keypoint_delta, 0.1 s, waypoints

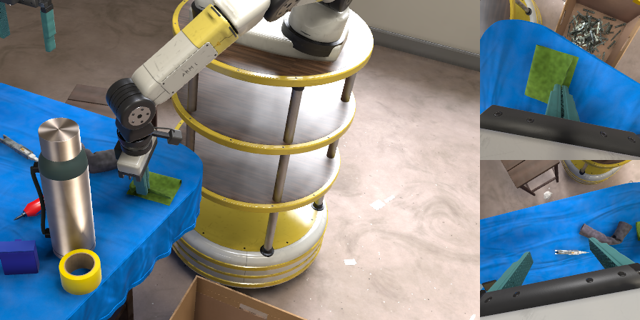R -417 666 1161, 0 100 0, 93 0 -36, 110. L -132 887 934, 5 98 18, -21 18 -96, 2. Camera 910, 6 64 76, 100 -10 0

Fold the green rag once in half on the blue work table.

R500500500501499500501500500 L498504495502498510501498501
